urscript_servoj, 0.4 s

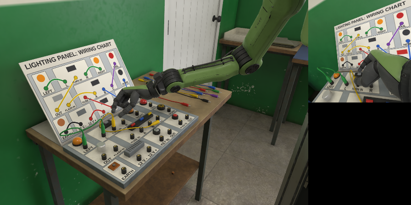R joints -9 30 92 -23 94, 528 -349 904, 67 40 -63, 56 -82 8, 11, tips 15 29 124, 15 65 125, 6 44 74, -10 40 65. Torso joints 819. Camera 588 395 1332, -22 -86 -47, -97 25 1
servoj([-0.1576, 0.5198, 1.6114, -0.4022, 1.6345])
rq_move(227)
set_thumb([0.015, 0.029, 0.124])
set_index([0.015, 0.065, 0.125])
set_middle([0.006, 0.044, 0.074])
set_ring([-0.010, 0.040, 0.065])
set_torso([0.819])

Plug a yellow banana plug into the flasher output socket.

servoj([-0.2814, 0.6910, 1.8493, -0.6654, 1.6171])
set_middle([0.006, 0.043, 0.074])
set_ring([-0.010, 0.041, 0.065])
